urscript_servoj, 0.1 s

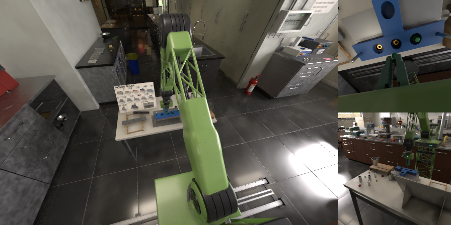R joints -5 48 117 0 15 3, 764 57 154, 0 0 -100, 3 -100 0, 10. Torso joints 816. Base. Camera 19 179 938, 68 -13 -72, -19 -98 0
servoj([-0.0817, 0.8302, 2.0441, -0.0075, 0.2697, 0.0597])
rq_move(230)
set_torso([0.816])
set_base([0.000, 0.000, 0.0000])

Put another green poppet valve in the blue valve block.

servoj([-0.1277, 0.8457, 1.9980, 0.0026, 0.2989, 0.0965])
rq_move(254)
set_base([0.000, 0.000, 0.0004])
